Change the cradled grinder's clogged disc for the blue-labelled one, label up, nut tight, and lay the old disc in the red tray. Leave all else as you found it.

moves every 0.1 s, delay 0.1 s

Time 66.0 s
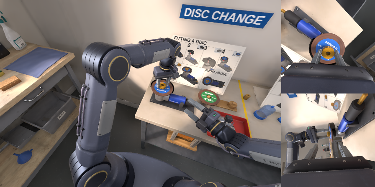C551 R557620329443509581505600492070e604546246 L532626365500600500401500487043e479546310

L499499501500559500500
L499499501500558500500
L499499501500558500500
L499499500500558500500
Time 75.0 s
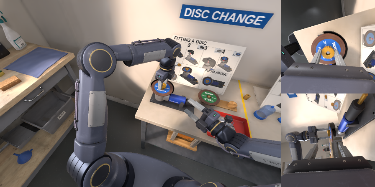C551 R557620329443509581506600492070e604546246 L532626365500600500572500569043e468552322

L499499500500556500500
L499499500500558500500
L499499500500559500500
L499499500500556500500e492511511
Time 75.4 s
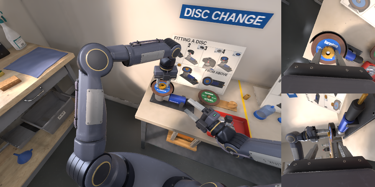C551 R557620329443509581506600492070e604546246 L532626365500600500600500503043e465555325

L499499500500551500500
L499499500500544500511
L499499500500526500500
L499499500500510500500
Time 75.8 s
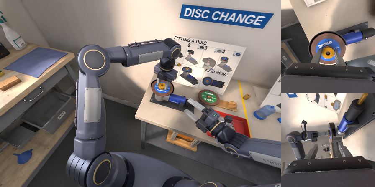C551 R557620329443509581506600492070e604546246 L532626365500600500568500427043e463559329

hold
hold
hold
L499500498500497500500
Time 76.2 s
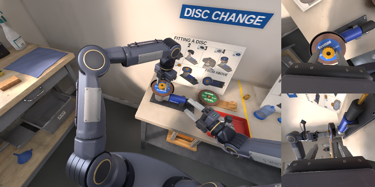C551 R557620329443509581506600492070e604546246 L532626366500600500561500421054e463560329

L499500499500483500500
L499499499500466500500
L499499499500452500500
L499499499501446500500
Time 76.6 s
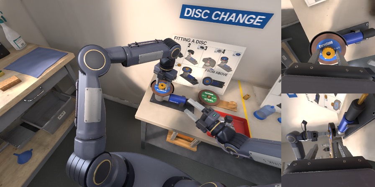C551 R557620329443509581506600492070e604546246 L532626365500600500579500438054e463558328

L499499499501443500500
L499499499500442499500
L500499499500442499500
L499499499500443500500
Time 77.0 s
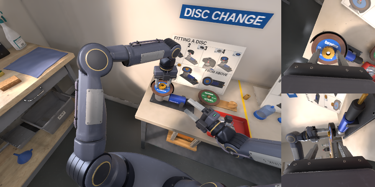C551 R557620329443509581506600492070e604546246 L532626365500600500600500504054e466555324

L499499500500443500500
L499499500500443500500
L499499499500443500500
L499499499500444500500
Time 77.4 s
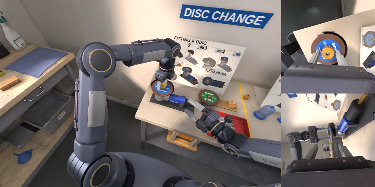C551 R557620329443509581506600492070e604546246 L532626365500600500555500583054e469552321

L499500499500442500500
L500499499500442500500
L500499499500443500500
L499499499500442500500
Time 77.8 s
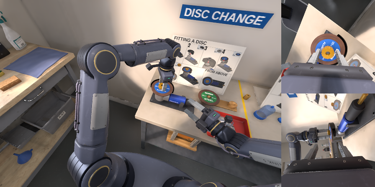C551 R557620329443509581506600492070e604546246 L532626365500600500477500597054e473549317

L499500499500443500500
L499500499500443500500
L499499499500443500500
L499499500500442500500
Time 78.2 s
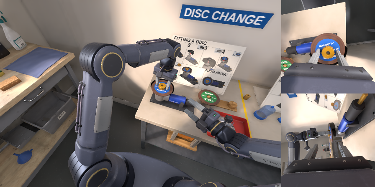C551 R557620329443509581506600492070e604546246 L532626365500600500418500557054e477547313

L499499500501442500500
L499500499501442500500
L499499499500443500500
L499499499500442500500
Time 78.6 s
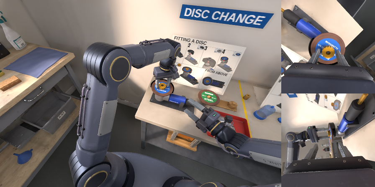C551 R557620329443509581505600492070e604546246 L532626365500600500405500468054e481546309

L499499499500443500500
L499500499500443499500
L499500499500443500500
L499499499500444500500
